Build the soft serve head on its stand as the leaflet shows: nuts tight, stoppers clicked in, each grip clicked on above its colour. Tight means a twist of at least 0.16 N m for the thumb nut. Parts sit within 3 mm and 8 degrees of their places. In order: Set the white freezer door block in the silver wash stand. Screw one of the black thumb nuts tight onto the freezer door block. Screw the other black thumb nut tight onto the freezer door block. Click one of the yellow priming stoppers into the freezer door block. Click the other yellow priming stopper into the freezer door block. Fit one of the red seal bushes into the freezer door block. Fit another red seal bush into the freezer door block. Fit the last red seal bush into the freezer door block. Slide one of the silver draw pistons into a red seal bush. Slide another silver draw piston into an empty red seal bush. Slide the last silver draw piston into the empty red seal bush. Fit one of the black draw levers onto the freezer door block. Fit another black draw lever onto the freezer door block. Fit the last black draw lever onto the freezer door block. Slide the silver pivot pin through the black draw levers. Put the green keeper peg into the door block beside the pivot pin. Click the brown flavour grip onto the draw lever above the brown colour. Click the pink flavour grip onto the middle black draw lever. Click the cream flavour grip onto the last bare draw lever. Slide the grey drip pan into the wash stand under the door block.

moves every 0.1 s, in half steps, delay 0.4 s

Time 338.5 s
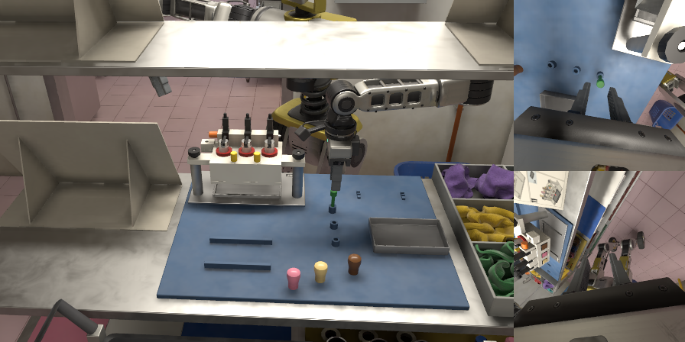C533 R434644584536588470444546568036e423601672 L545664493500600500507500600032e616606504

L500504500
L500512500
L500520500
L500522500
L500520502
L498514502
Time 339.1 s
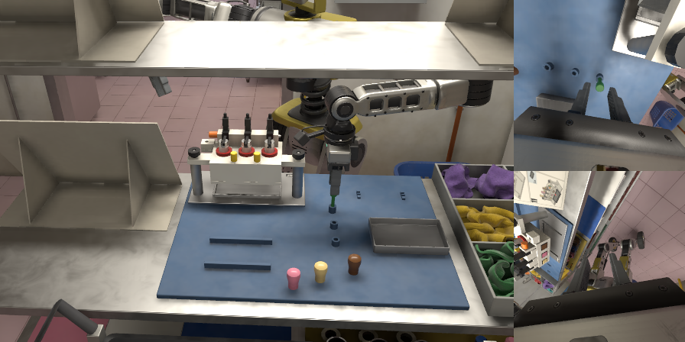C533 R434644584536588470444546568036e423601672 L544666493499600500507500600032e616606504

hold
L500502500
hold
hold
L500500500500500500468
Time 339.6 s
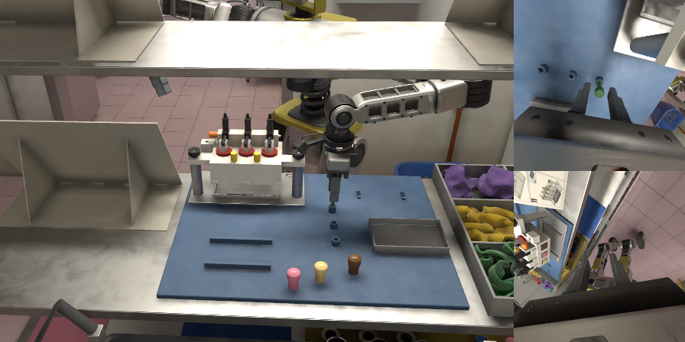C533 R434644584536588470444546568036e423601672 L544671493499600500507500600032e615607504

hold
hold
hold
hold
hold
L500490500
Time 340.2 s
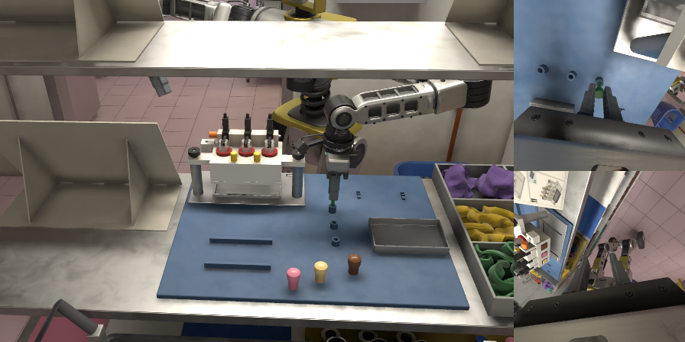C533 R434644584536588470444546568036e423601672 L544671493499600500507500600015e615607504

L500480500
L500472500
L500466500
L500462500
L500460502e500486502
L498458502
L496454502
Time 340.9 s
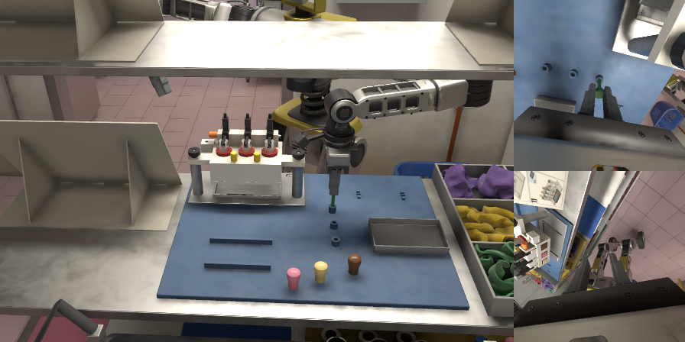C533 R434644584536588470444546568036e423601672 L544667493499600500507500600014e615606504

L494444504
L492430508
L488420512
L486416512
L482420513e474460491
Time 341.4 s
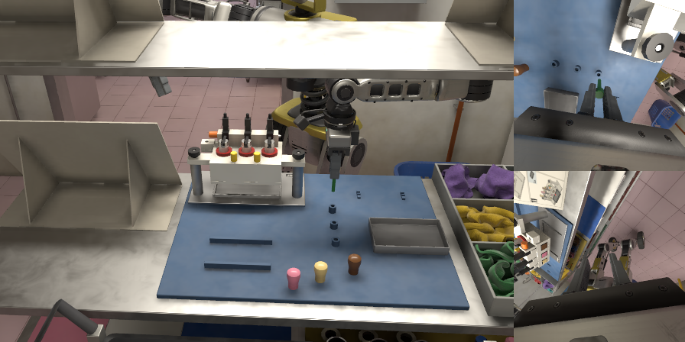C533 R434644584536588470444546568036e423601672 L543653494499600500507500600014e615603504

L475432515
L458452515
L437472516
L421488517
L409496521
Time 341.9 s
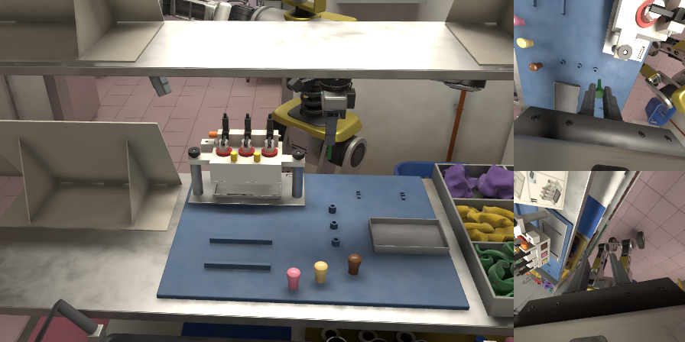C533 R434644584536588470444546568036e423601672 L540634497499600500507500600014e611597502

L401500523e408458487
L399500523e404460493
L399500523e402468497
L399500523
L399500525
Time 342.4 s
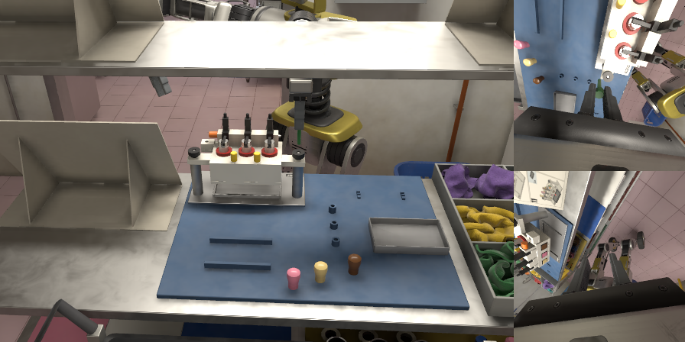C533 R434644584536588470444546568036e423601672 L521628502500600500507500600014e594586497

L401498525
L407498523
L415498521
L427498524
L439498526
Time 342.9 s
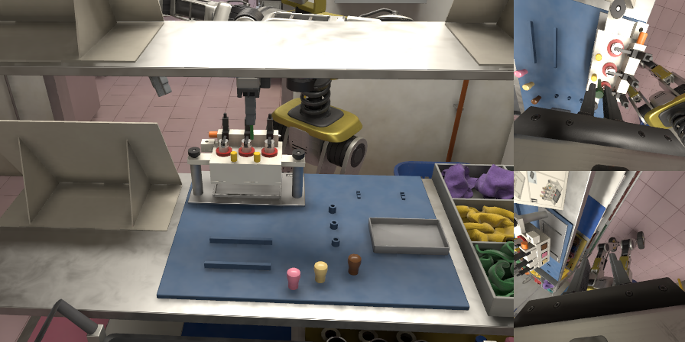C533 R434644584536588470444546568036e423601671 L494628508500600500507500600014e568578497

L453502537e451492524
L462504547
L470504549
L476506547
L485518532
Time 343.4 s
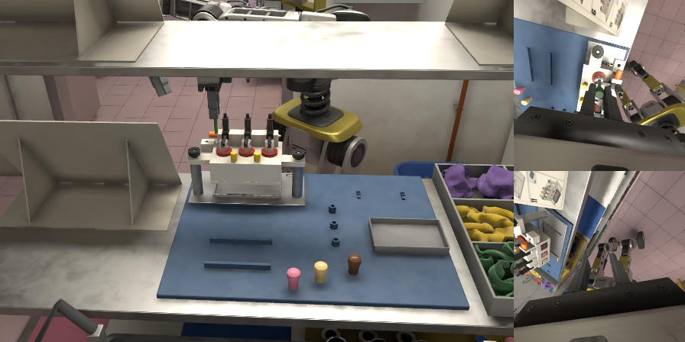C533 R434644584536588470444546568036e423601671 L473628516500600500507500600014e544576504

L491532518
L498540506
L500538500
L500530498
L502522500
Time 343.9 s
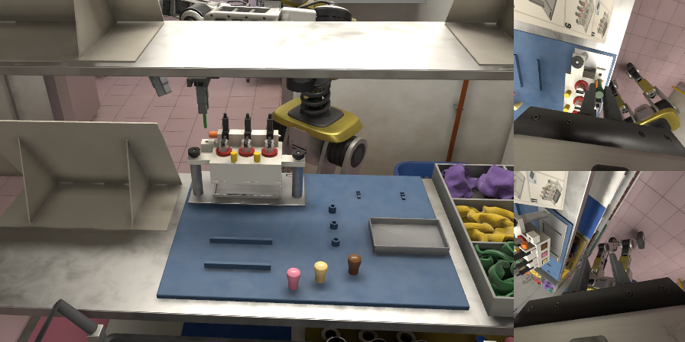C533 R434644584536588470444546568036e423601671 L467632526500600500507500600014e537576507

L502512500
hold
hold
hold
L500502500
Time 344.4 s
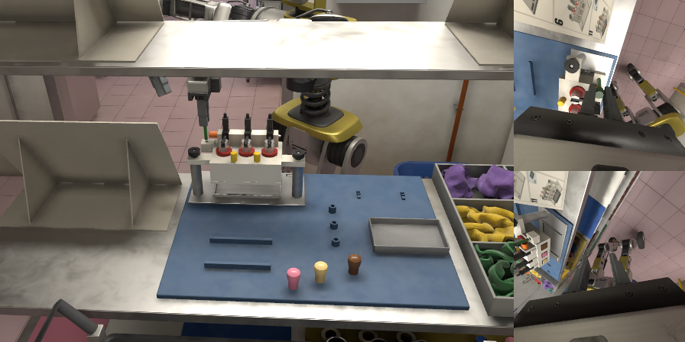C533 R434644584536588470444546568036e423601671 L467639527499600500507500600014e537579506

L502504498
L502506498
L500506500
L500506500
L500506500
L500504500
hold
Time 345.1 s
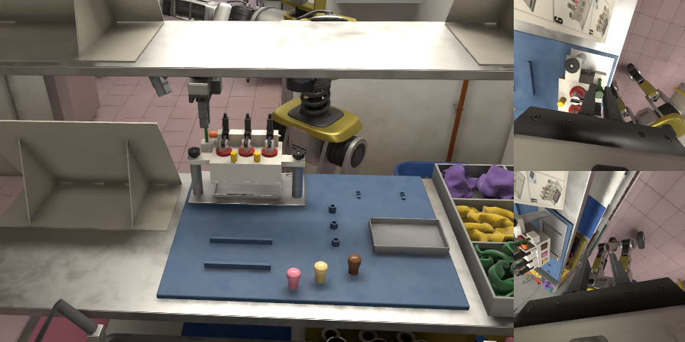C533 R434644584536588470444546568036e423601672 L468640526499600500507500600014e537580506

hold
L500504500
L500508500
L500512500
L500512500
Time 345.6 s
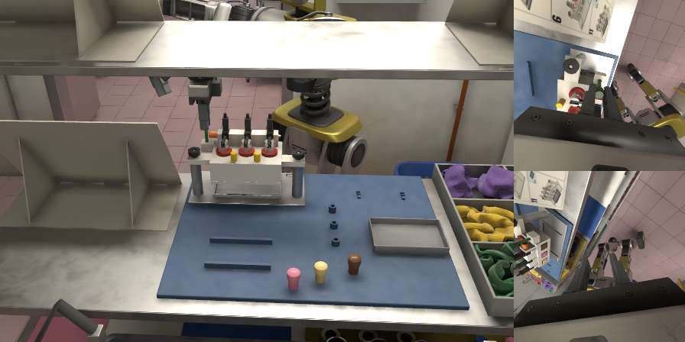C533 R434644584536588470444546568036e423601672 L468641526500600500507500600014e537580505

L500510500
L500508502
L500506502
hold
hold
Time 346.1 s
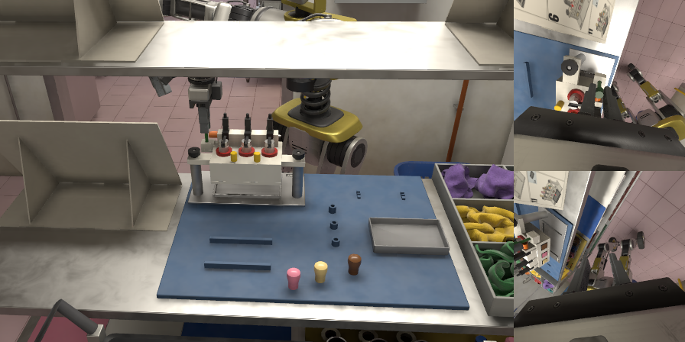C533 R434644584536588470444546568036e423601672 L468644526500600500507500600014e537581505

L500502500
L500504500
L500506498
hold
L500508498
hold
hold
L500504500500500498526
L500502500
L500500500500500500500
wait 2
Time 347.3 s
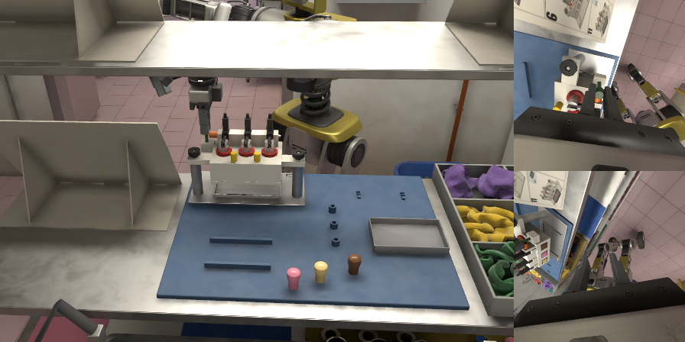C533 R434644584536588470444546568036e423601672 L468644527499600500507500600014e536582505

hold
L498492500
L498482500
L500466500
L502454500
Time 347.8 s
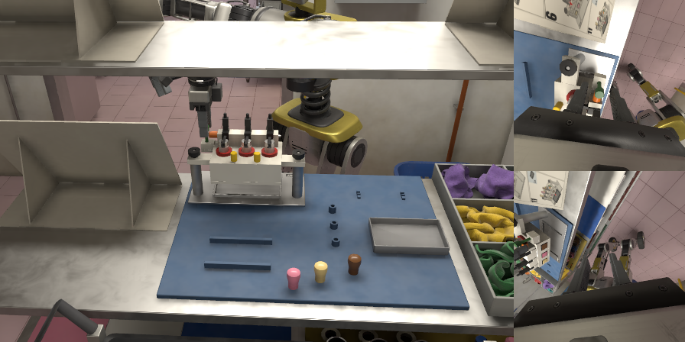C533 R434644584536588470444546568036e423601672 L468644527500600500507500600040e536582505

L502446498
L504446496500502500500e508472510
L512460488500508500500
L525478479500514500500
L539490463500520500500
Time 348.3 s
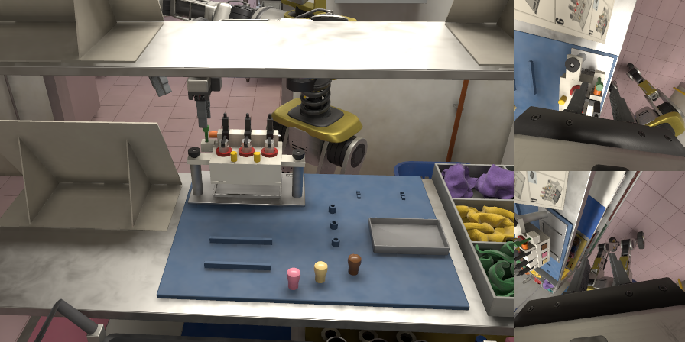C533 R434644584536588470444546568036e423601671 L468635526500600500507500600040e537578506

L552496452500524500500
L562500442500530500500
L568500436500536498500
L570502434500538498500
L568506436500536500500
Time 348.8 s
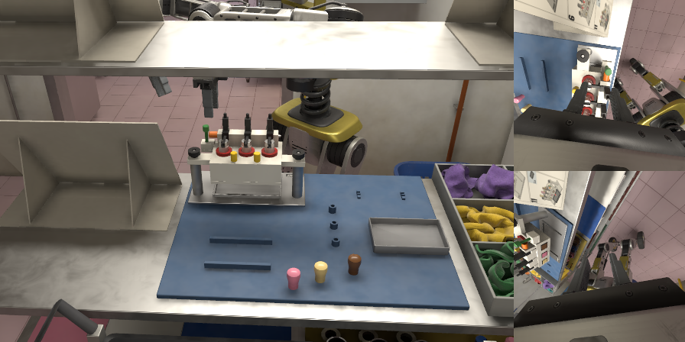C533 R434644584536588470444546568036e423601672 L476629519499600500521500598040e546576503

L568512436500534500500e571520482
L566516436500536500500e568520486
L562520434498536500500
L562526432498534498500
L564532430500536498500
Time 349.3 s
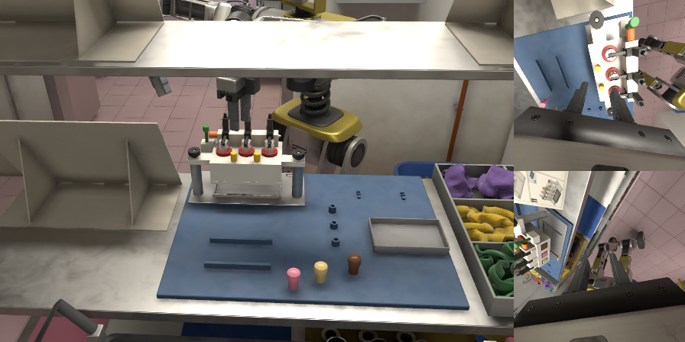C533 R434644584536588470444546568036e423601672 L492630504499600500549500587040e562581496

L566534428500538500500
L568536428500538500500
L568538428500540500500
L566538426500540500500
L566536426498540500500e540518507
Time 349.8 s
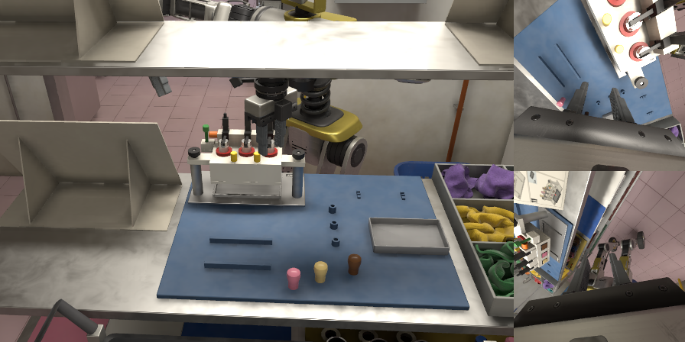C533 R434644584536588470444546568036e423601672 L511637483499600500577500564040e582590493

L566538426498540498500
L566536428498540500500
L566538430500538500500
L562536434500536500500
L552534442498530500500
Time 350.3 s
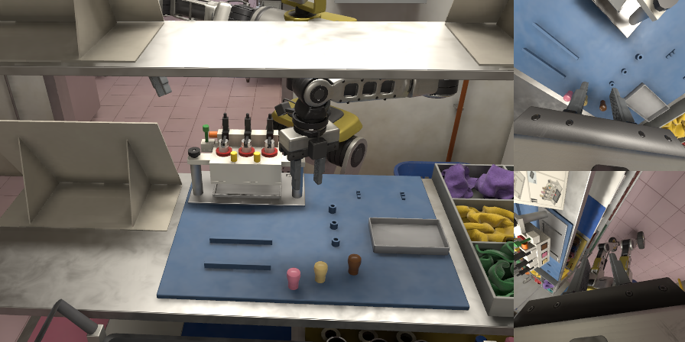C533 R434644584536588470444546568036e423601672 L527646466499600500593501536040e593596494

L544534451498526500500
L533542461500520498500
L527550469500514498500
L517554477498510500500
L513552484498508500500
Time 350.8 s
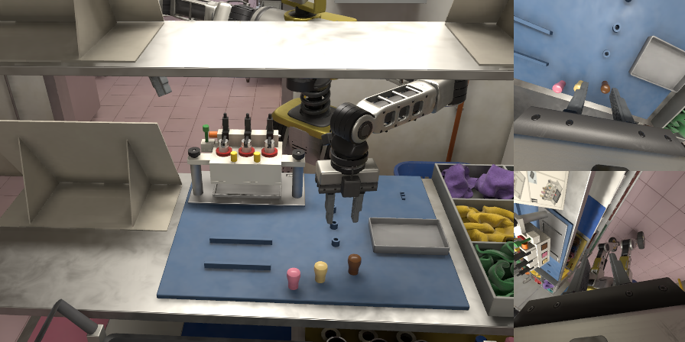C533 R434644584536588470444546568036e423601672 L544657447499600500600501502040e598602495

L506538490
L502524494500502500500
L502510498
hold
hold
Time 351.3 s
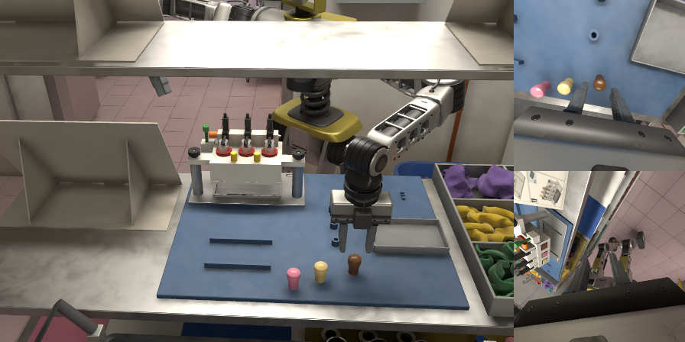C533 R434644584536588470444546568036e423601672 L549669442500600500600500493040e597605494

hold
L498506500
L498514502
L498524502
L498528502
L498524500e496500500
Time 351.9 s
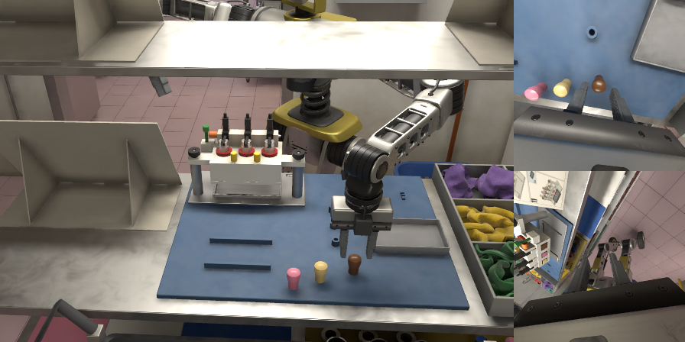C533 R434644584536588470444546568036e423601672 L549671441500600500600500493040e597606494

L498516500
L498508500
hold
hold
hold
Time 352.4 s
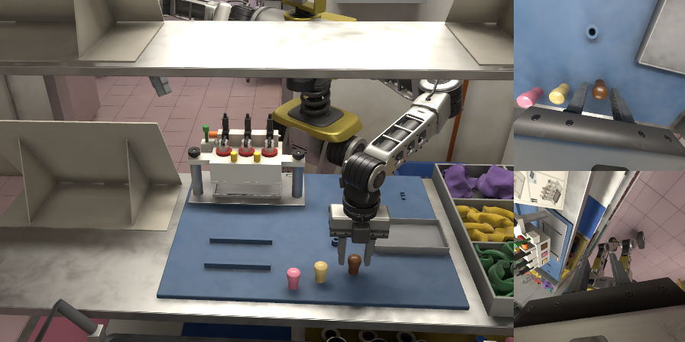C533 R434644584536588470444546568036e423601672 L548677442500600500600500493040e596608494

L500498500500500500460
hold
hold
hold
hold
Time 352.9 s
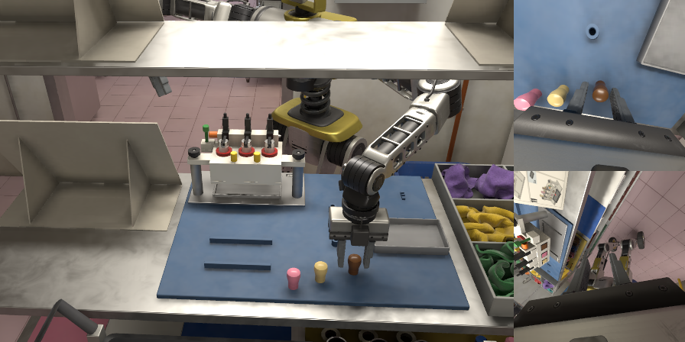C533 R434644584536588470444546568036e423601672 L548678442500600500600500493038e596608494

hold
L502492500
L502482500
L500468502
L498454504
L496446508
L492446512
L483454519
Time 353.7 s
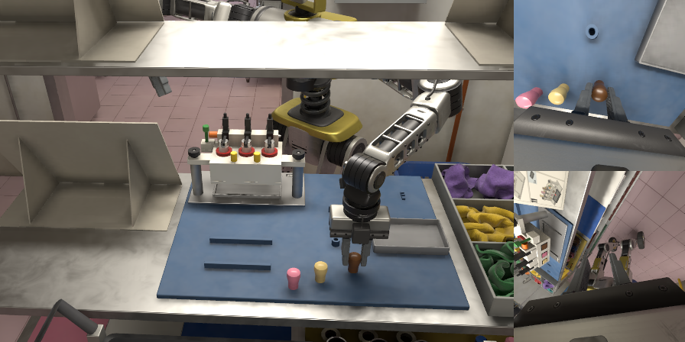C533 R434644584536588470444546568036e423601672 L548675442500600500600500493026e597607494

L473462529
L463466543
L450466552
L442464562e486480498
L436462568
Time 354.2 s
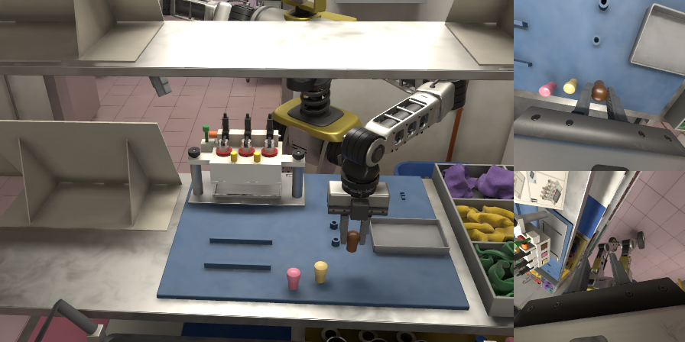C533 R434644584536588470444546568036e423601672 L546662445500600500600500493026e598603495

L436458570
L434456572
L436456570
L436456566
L438458562
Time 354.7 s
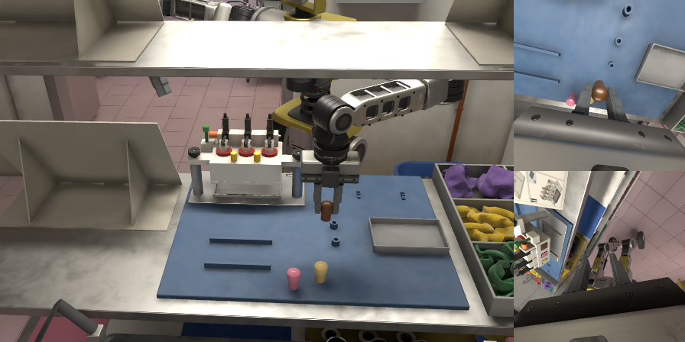C533 R434644584536588470444546568036e423601671 L531652461500600500600500493026e594599494

L438462560e450468496
L440464562
L444464564
L444464564
L442464564
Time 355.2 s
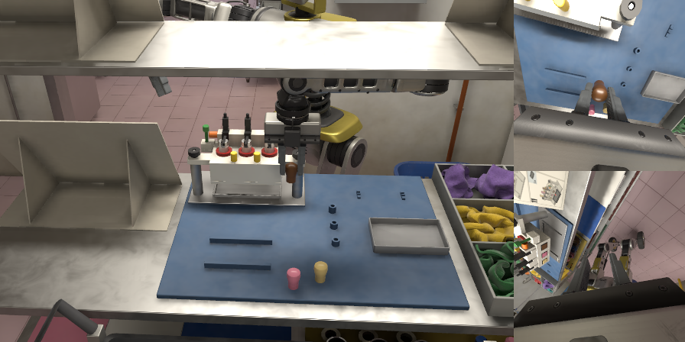C533 R434644584536588470444546568036e423601671 L514641479500600500600500493026e583592493

L440464566500500498500
L440466570e435466516
L442464568e437466520
L446464562e443470522
L454470555
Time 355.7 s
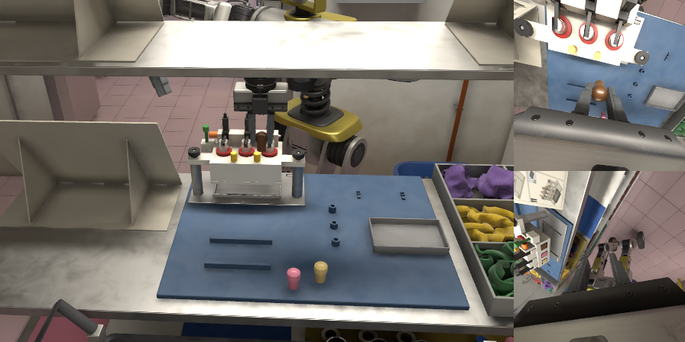C533 R434644584536588470444546568036e423601672 L499631496500600500600500493026e568585494

L462480549
L472486549
L480492553
L486498552
L491504546
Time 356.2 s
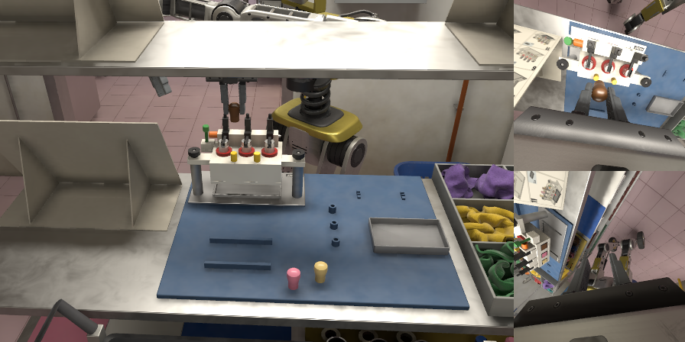C533 R434644584536588470444546568036e423601671 L486623511501600500600499493026e556578499

L495514532
L497522520
L498524508
L500520502
hold
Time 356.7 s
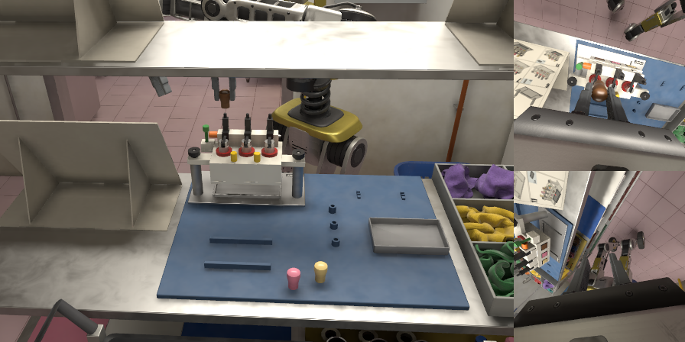C533 R434644584536588470444546568036e423601671 L481622525501600500600499493026e548576502

L500504500
hold
hold
L500502500
L500506500
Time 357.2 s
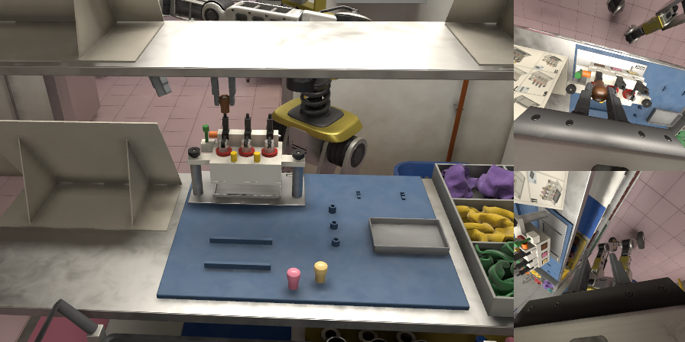C533 R434644584536588470444546568036e423601671 L480626527501600500600499493026e547578502

L500508500
L500506500
L500506500
L500506498
hold
hold
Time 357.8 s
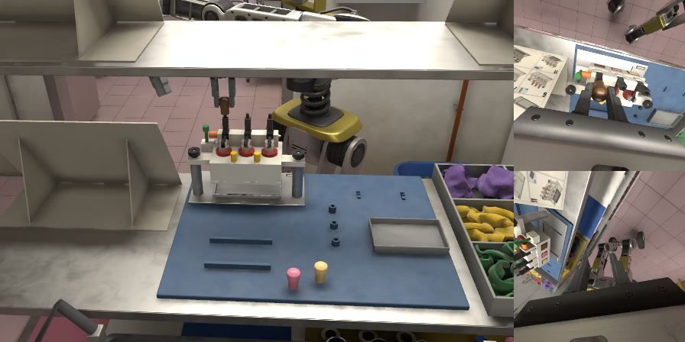C533 R434644584536588470444546568036e423601672 L480628527501600500600499493026e547578501

hold
L500502502
L500506502
L500508500
L500508500
L500508500
L500508502e502496502
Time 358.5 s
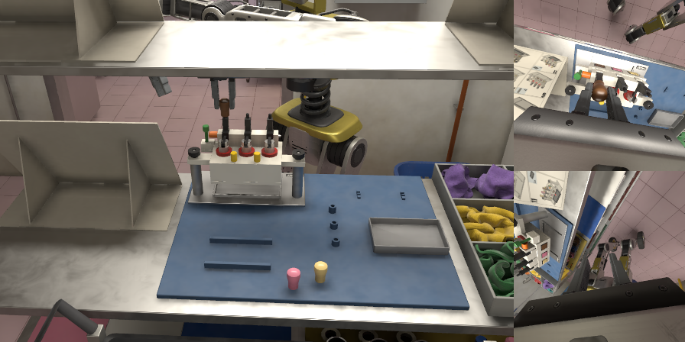C533 R434644584536588470444546568036e423601672 L480629527501600500600499493026e547579501

L500510500
L500512500
hold
hold
L500510500
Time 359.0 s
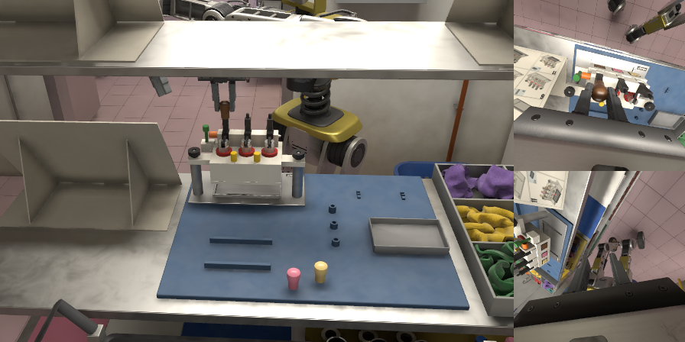C533 R434644584536588470444546568036e423601671 L480630527501600500600499493026e547578501

L500506500
L500504500
L500502500
L500498500
L500496500
hold
L500494500
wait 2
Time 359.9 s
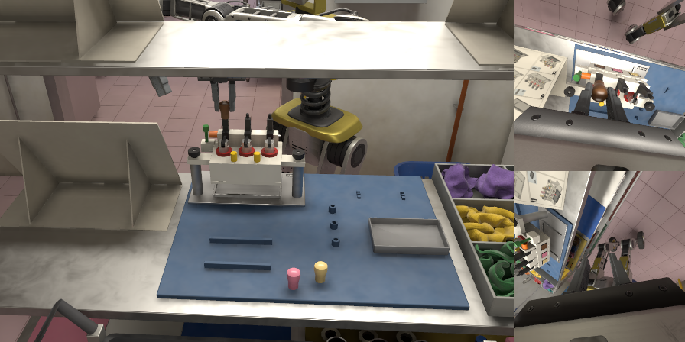C533 R434644584536588470444546568036e423601672 L480630527501600500600499493026e547578501

hold
L500498502
L500500502
hold
L500502500
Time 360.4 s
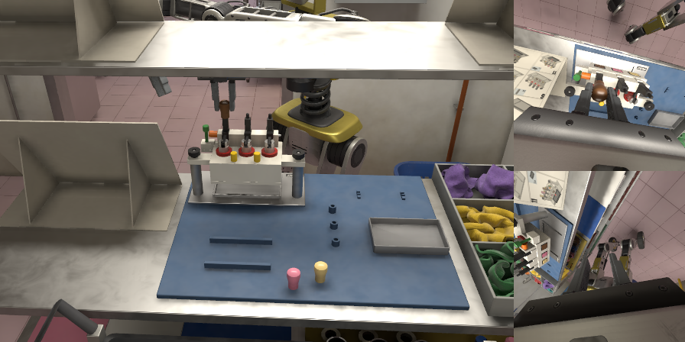C533 R434644584536588470444546568036e423601671 L480630527501600500600499493026e547578501

hold
L500502500
hold
hold
hold
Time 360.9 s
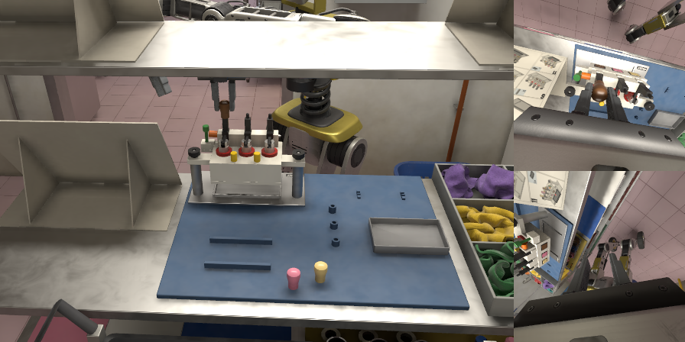C533 R434644584536588470444546568036e423601671 L480630527501600500600499493026e547578501

L500500500500500500515
L500500500500500500513
hold
hold
hold
hold
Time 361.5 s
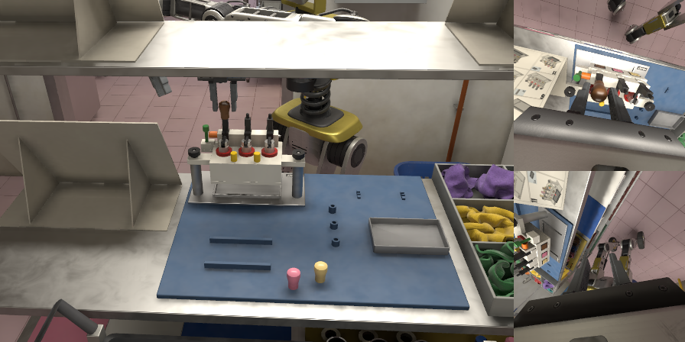C533 R434644584536588470444546568036e423601671 L480630527501600500600499493039e547578501

L500492500
L502482500
L500470500
L500462496
L502466488
L509478476
L515490458
L518498447
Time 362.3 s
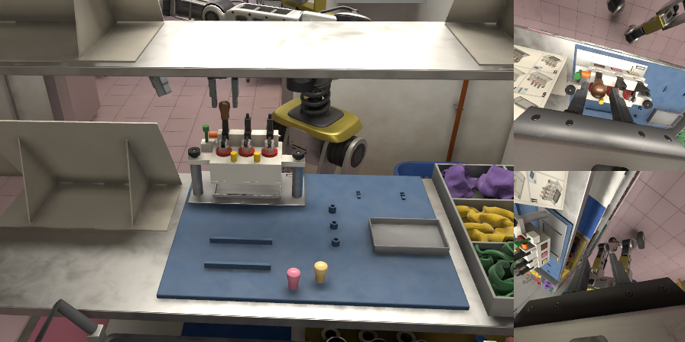C533 R434644584536588470444546568036e423601671 L480627527501600500600499493039e547577502

L520508441500502500500
L520512439
L522520441498504500500e532512485
L524526443496506502500
L528536437494506502500
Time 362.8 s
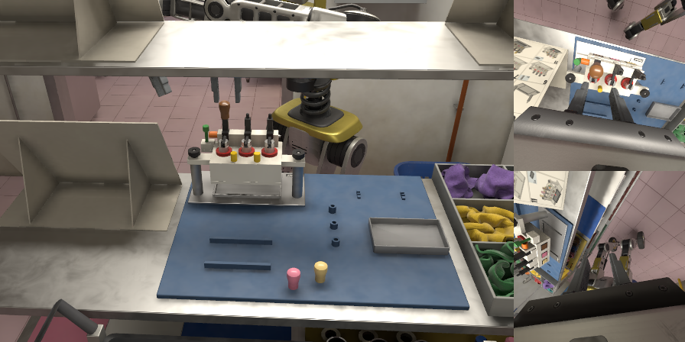C533 R434644584536588470444546568036e423601672 L483621519501600500600499493039e551577500

L532542427494508502500
L535546421494510502500
L535546421494510502500
L532542423494508502500
L530538425496508502500
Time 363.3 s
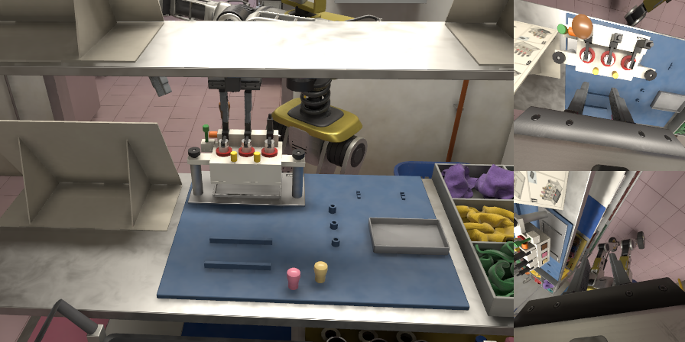C533 R434644584536588470444546568036e423601672 L490629501500600497599500488039e563583495

L532536427496508502500
L532536425494508502500e528516497
L535536421494506500500
L537532417494506500500
L539534413496508502500
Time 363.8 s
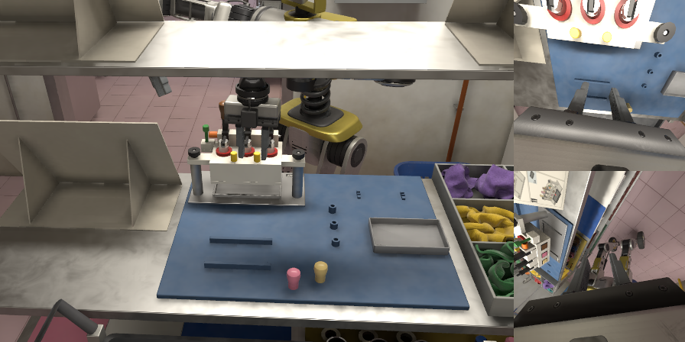C533 R434644584536588470444546568036e423601672 L498639482498600494598501480039e571590492

L539534409496508502500
L535534411494506502500
L531532417494506500500
L526530429496506500500
L520532441496506500500
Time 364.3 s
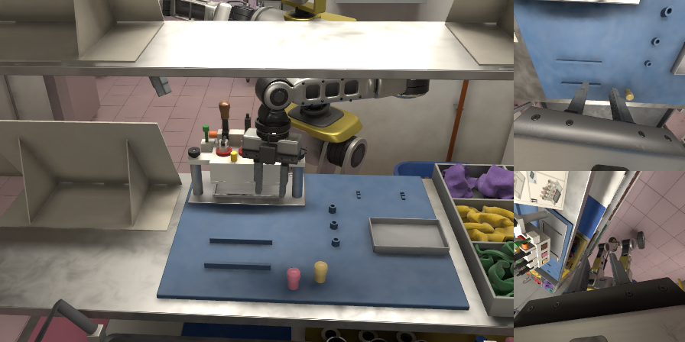C533 R434644584536588470444546568036e423601672 L508649458496599490596501473039e578597491

L515542454
L511550464
L507554474498500502500
L505550480
L502538486
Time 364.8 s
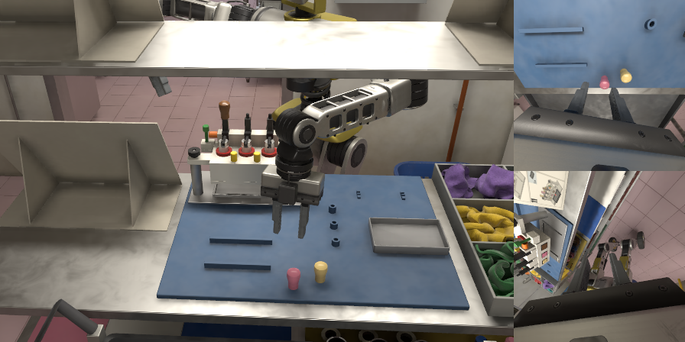C533 R434644584536588470444546568036e423601672 L516658439495599486595500468039e575602490

L500522492
L500510496
hold
hold
hold
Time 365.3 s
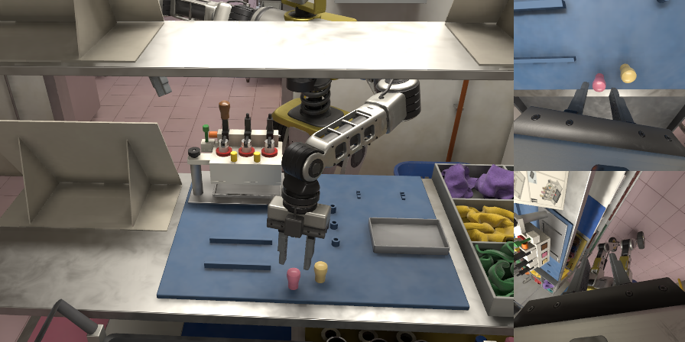C533 R434644584536588470444546568036e423601672 L517670433494599486595501467039e573607490

L498504498
L496512498
L496520498
L496524498
L496522498
L498518498
